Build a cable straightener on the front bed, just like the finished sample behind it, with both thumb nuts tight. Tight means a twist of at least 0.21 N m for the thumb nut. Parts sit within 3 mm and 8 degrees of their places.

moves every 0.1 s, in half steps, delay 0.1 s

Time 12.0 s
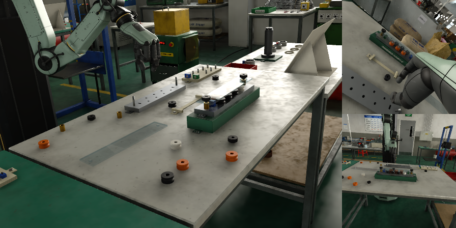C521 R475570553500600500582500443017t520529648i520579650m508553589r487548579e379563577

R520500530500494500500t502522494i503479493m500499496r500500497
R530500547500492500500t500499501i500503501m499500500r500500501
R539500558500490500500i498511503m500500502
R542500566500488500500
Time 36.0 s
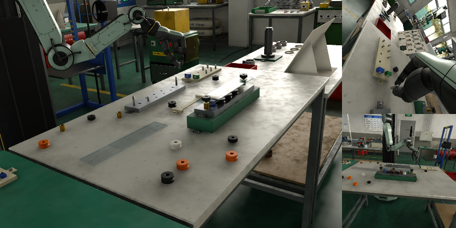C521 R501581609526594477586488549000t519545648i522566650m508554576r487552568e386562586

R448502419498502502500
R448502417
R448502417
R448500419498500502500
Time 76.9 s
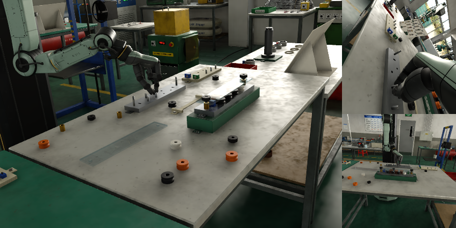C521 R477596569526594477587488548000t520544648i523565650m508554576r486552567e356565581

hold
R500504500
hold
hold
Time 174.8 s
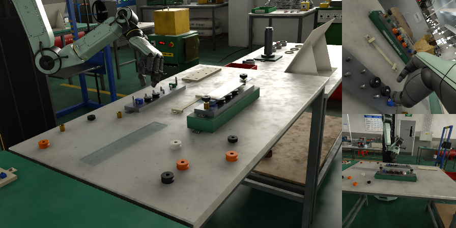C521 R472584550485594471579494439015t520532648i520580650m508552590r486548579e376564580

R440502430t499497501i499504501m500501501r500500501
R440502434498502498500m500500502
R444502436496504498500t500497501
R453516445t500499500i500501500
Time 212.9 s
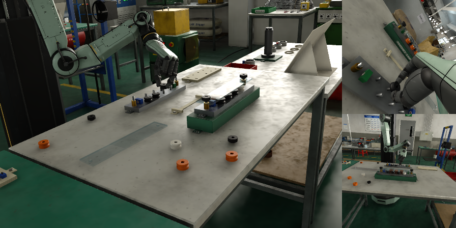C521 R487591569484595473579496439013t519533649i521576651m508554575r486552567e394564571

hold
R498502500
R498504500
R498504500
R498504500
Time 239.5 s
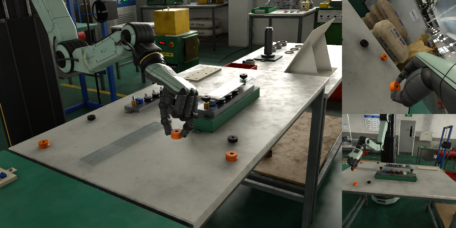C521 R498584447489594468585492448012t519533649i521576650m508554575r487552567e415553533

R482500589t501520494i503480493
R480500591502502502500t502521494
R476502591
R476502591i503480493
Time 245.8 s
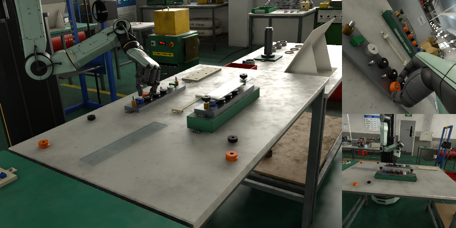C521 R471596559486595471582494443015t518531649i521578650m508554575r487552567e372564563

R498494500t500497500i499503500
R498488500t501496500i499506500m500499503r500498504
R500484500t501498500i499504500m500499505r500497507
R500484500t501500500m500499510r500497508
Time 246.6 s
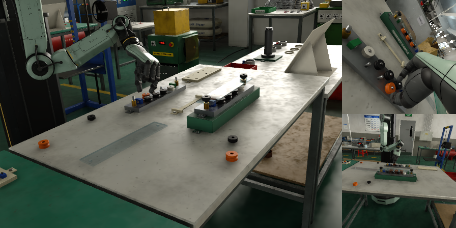C521 R470592559486595471582494443020t519529649i520583650m508552587r487549577e373565563

R500498498t500499500i500501500m500500502
R505488489t500496500i499505500
R512474479t501495500i500505500
R518464466
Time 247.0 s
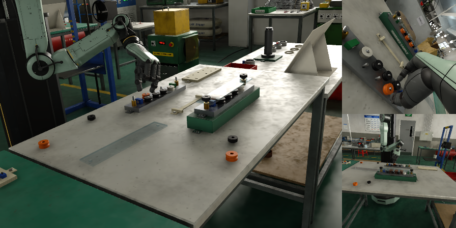C521 R471590557486595471582494443023t519527649i519586650m508552589r487548579e373565564

R523462455t500498500
R525474437498498500500
R523490423498496500500
R522498415500496498500
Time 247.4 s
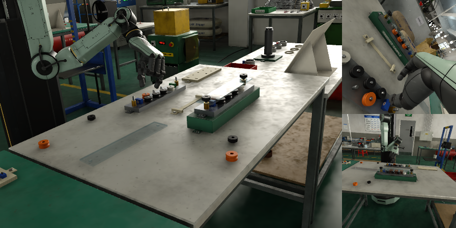C521 R476584545486595471583495444027t519524649i520588650m508552589r487548579e378565565

R520498411498496498500
R520500411498496498500
R522500413498496498500
R522502413
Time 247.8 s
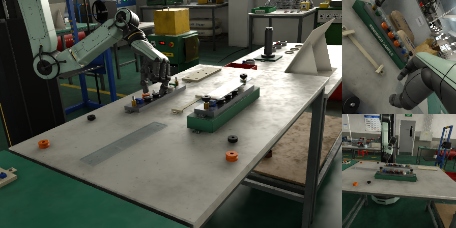C521 R481583525487595471584495446027t519524649i520588650m508552589r487548579e382565565

R522502411498498498500
R522502411498496498500
R522500413498496498500
R520500415498496498500
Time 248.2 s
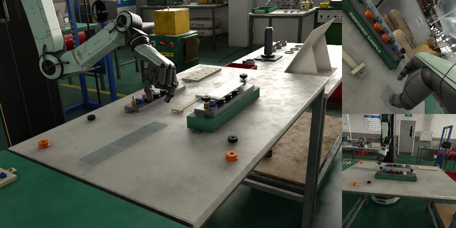C521 R486584505488595470586495449027t519524649i520588650m508552589r487548579e389564562

R522500415
R531500418498496498500
R539500423
R548502424498498500500
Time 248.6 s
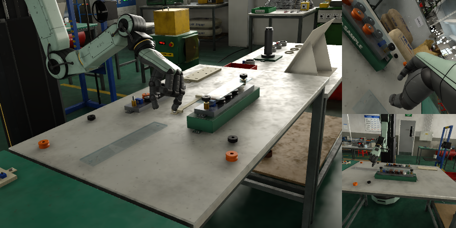C521 R492584486489594469587494451027t519524649i520588650m508552589r487548579e398562555

R552502426498496500500
R554502425
R554502427500496498500
R561500435
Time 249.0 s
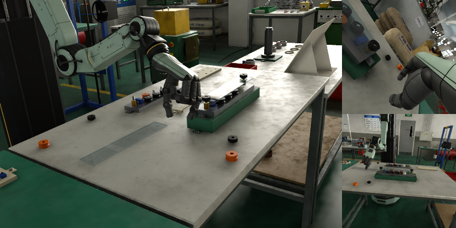C521 R503584469489594469588495453027t519524649i520588650m508552589r487548579e411558545

R566498444498496496500
R570496448
R573498449498496498500
R572498447
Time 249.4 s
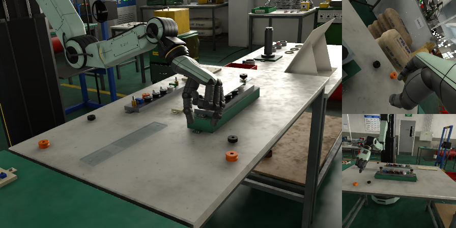C521 R518584456490594468589494455027t519524649i520588650m508552589r487548579e423549534

R569504448500496498500
R551520454
R530538462
R519544472498498496500
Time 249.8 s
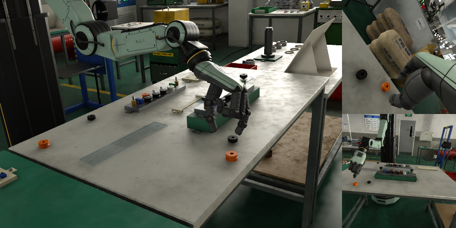C521 R530587445490594468590494456027t519524649i520588650m508552589r487548579e436537524

R514538478
R509530491
R504520500
R502510504
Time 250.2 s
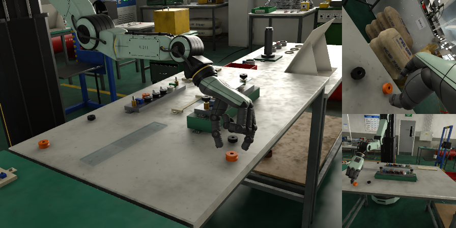C521 R533594441492594467590493457027t519524649i520588650m508552589r487548579e439532520

hold
hold
hold
R500512502
R500524502
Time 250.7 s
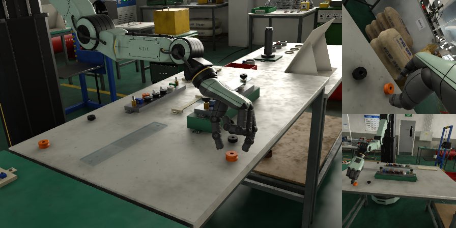C521 R533595441492594467590492457027t519524649i520588650m508552589r487548579e439532520

R500528502
R498524502
R498514502
hold
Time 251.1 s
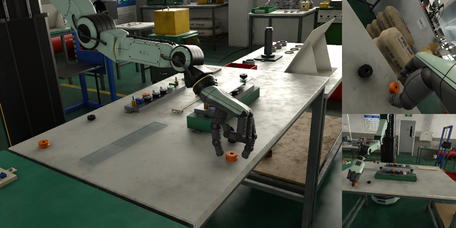C521 R533600441492594467590493457027t519524649i520588650m508552589r487548579e440531520

hold
R500504498
Rt502499500
hold
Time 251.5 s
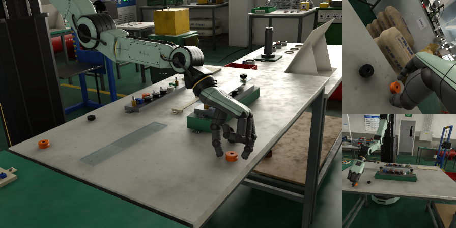C521 R533600441492594467590493457027t518524649i520588650m508552589r487548579e440531520

Rt502503500i500497500
Rt501505500i500494500
hold
Rt500505500i500494500
Rt501505500i501494500
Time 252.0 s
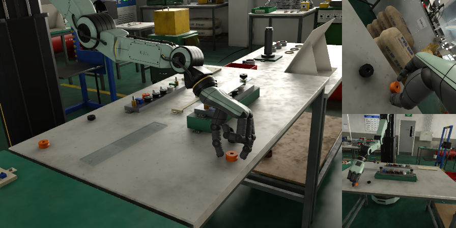C521 R533600441492594467590493457022t519526649i520584650m508552589r487548579e440531520

Rt501505500i501494500
Rt501505500i500494500
Rt501506500i500494500
Rt501506500i500496500
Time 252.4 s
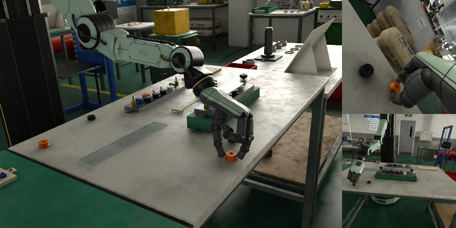C521 R533600441492594467590493457015t518530649i521577650m508552589r487548579e440531520

Rt502508498i501492497m500500499r500500499
Rt503515496i503485495m500500496r500500497
Rt503522493i503479492r500500496
Ri503481494m500500496
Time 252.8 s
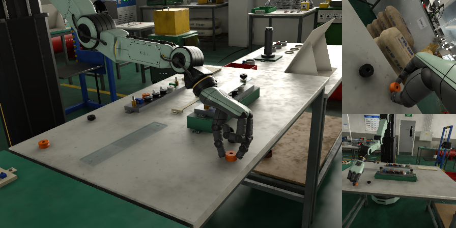C521 R533601441492594467590493457013t518531649i521574650m508552588r487548578e440531520

Rt503522494i503480493m500500496r500500497
R500502500m500500496r500500497
Rm500500496r500500497
Rm500500496r500501497
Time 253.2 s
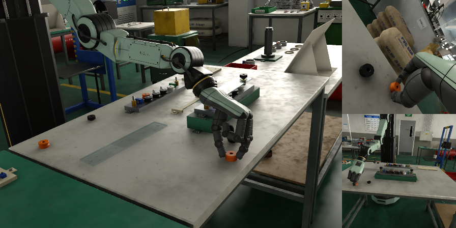C521 R533601441492594467590493457012t518532648i521574650m508552583r487549574e440531520

R500500500t504521494m500500496r500501497
R502492500
R502480500t504515497i503486496m500501497r500501497
R502472500t503510498i502491497
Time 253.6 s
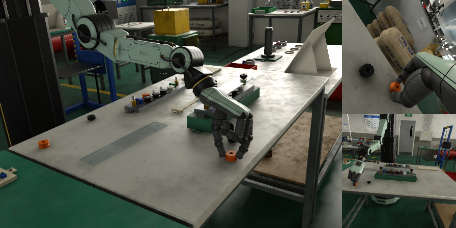C521 R533600441492594467590493457012t518532648i521574650m508553578r487549570e440531520

R500472500i501491498m500501498r500501498
R500474500r500502499
R498476500t501510498
R498486502
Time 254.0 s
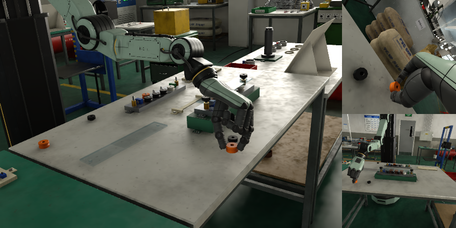C521 R533594441492594467590492457013t519532649i521575650m508554575r487551568e439532521

hold
R500500500
hold
hold
hold
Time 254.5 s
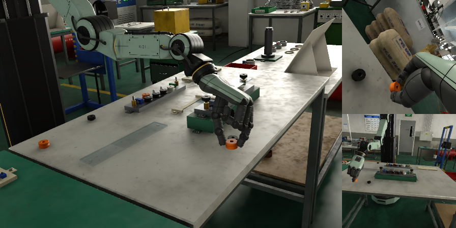C521 R533592442492594467590492457013t519532649i521575650m508554575r487552568e439533521

R495486511
R490474521
R484462532t501511498i502489497
R475458541500502502500t501513497i502487496
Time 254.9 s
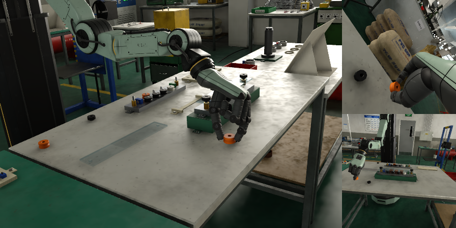C521 R531588445492594467590492457013t519532649i521575650m508554575r487552568e437535523

R455474547t501515496i503485495
R435494550500502502500t501517495i502483494
R428502553502504502500t502520495i503481494
R428500555502504502500t502522494i503480493
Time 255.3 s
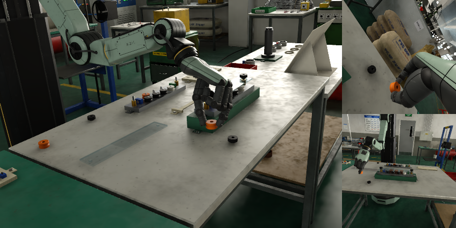C521 R520584455492594467590492456013t518532648i521574650m508554575r487552568e428546531

R428502557500504502500t503522494
R428504557
R435504564502504502500
R444504573502504504500
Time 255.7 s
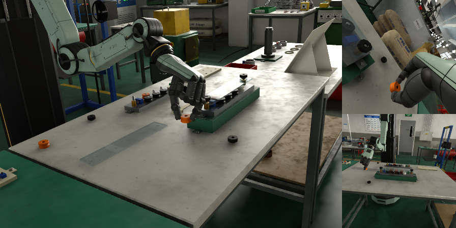C521 R504584468491594467588492454012t518532648i521574650m508554575r487552568e414556542

R450502576500504504500
R455500578500504502500
R457500577
R457500577502504502500
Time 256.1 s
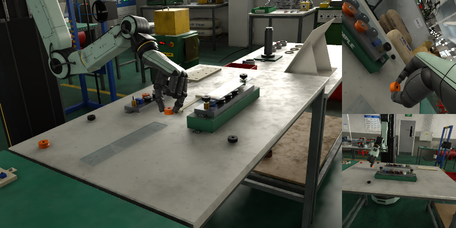C521 R493584485490594467587492452012t518532648i521574650m508554575r487552568e401561553

R471500582
R486500588500504502500
R492502589500504504500
R492502589
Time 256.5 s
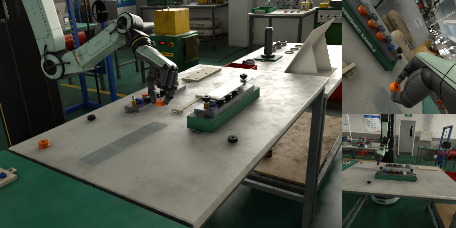C521 R487583504489594467586493449012t518532648i521574650m508554575r487552568e391564561

R490500590502504502500
R490500590
R492500591502504502500
R493502593
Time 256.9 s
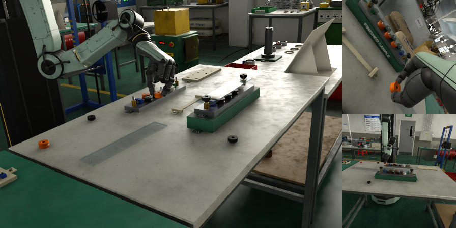C521 R485583524487594468585494447012t518532648i521574650m508554575r487552568e386564564

R492502591500502502500
R490502590502504502500
R490502590
R490502588502502500500
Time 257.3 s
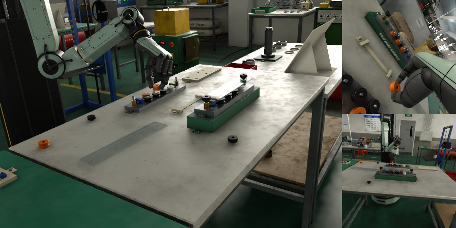C521 R483583544486594469583494445012t518532648i521574650m508554575r487552568e385565566

R490504586500504502500
R487506584
R484512572502502502500
R482520554
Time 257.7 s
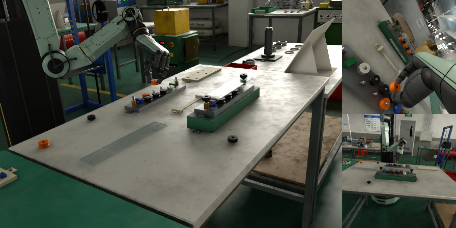C521 R480584563485594468582494444012t518532648i521574650m508554575r487552568e386564568

R490524531
R497524510
R502520500t504518496i503483495
R502514500t504512498i502489497r500500499
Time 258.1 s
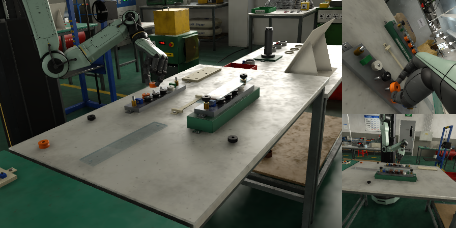C521 R478589568485594469582495443012t518532648i521574650m508554575r487552568e385565568

Rt503510498i501491497
R500502500
Rt501510498
hold
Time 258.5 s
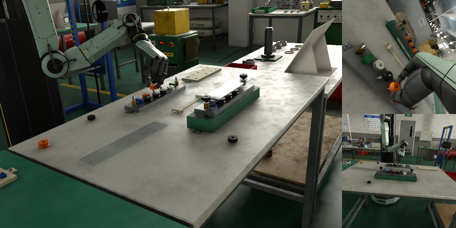C521 R478591568485594469582495443013t520532649i521575650m508554575r487552567e384565568

hold
R498500500
R496502502
R496504502
R498504500
R500504500
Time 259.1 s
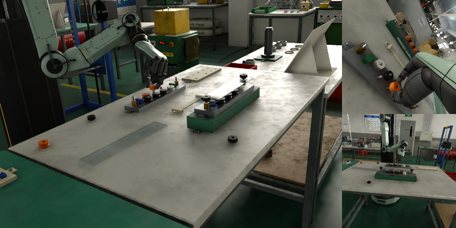C521 R477591568485594469582495443013t520532649i521575650m508554575r487552567e384565567

hold
R498502500
R498502500
hold
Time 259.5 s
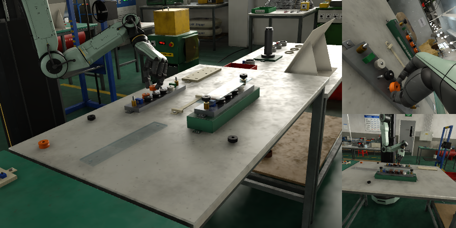C521 R477592568485594469582495443013t520532649i521575650m508554575r487552567e383565567

Rt500510498r500500501
hold
hold
R502504500
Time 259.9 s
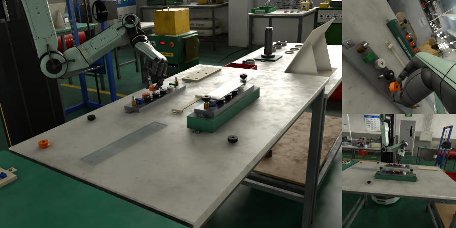C521 R477592568485594469582495443013t519532649i521575650m508554575r487552567e383565567

R502506500
R500506500
R500506500
R500504500
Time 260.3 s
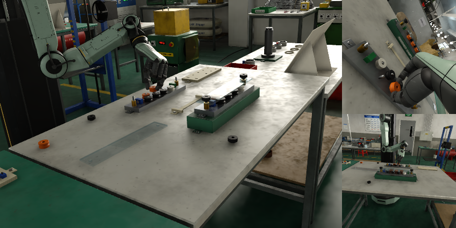C521 R477593568485594469582495443013t519532649i521575650m508554575r487552568e383565567

hold
hold
R500506500
R500510500
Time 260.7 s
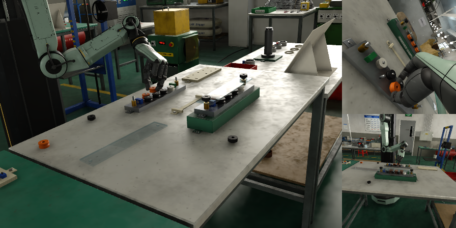C521 R477594568485594469582495443013t519532649i521575650m508554575r487552568e383565567

R500512500
R498512500
hold
hold
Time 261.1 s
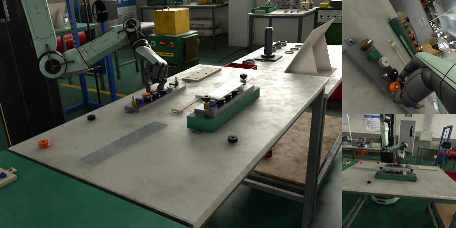C521 R477596568485594469582495443013t519532649i521575650m508554575r487552568e382565567

R500500500
hold
hold
R500498500t500508498i501493498
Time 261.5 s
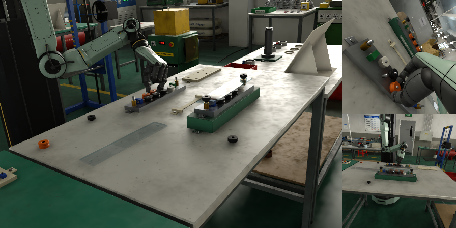C521 R477596568485594469582495443013t519532649i521575650m508554575r487552568e382565567

R500496500t500503500i500497500
Rt500499500i500501500
R500496500
Rt500499500
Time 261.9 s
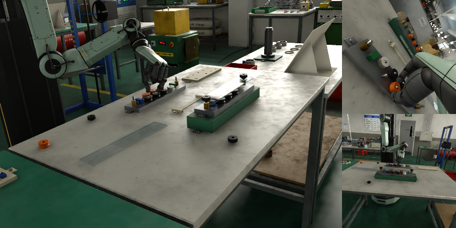C521 R477596569485594469582495443015t518531649i521576650m508554575r487552568e382565567

R500496500t500499500i500501500
R500494500t500497500i499503500
R500490500t501496500i499507500m500499503r500498503
R500484500t501498500i499505500m500499505r500497507
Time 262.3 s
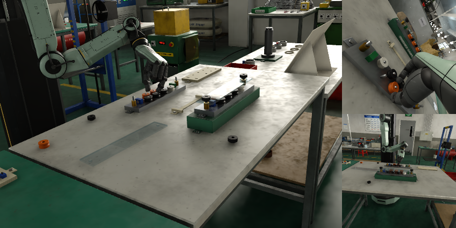C521 R477595568485594469582495443018t518529649i520579650m508554575r487552568e383565567

R500482500t501501500m500498509r500497508
Rm500499509r500498507
Rr500499505
R500500500m499502504
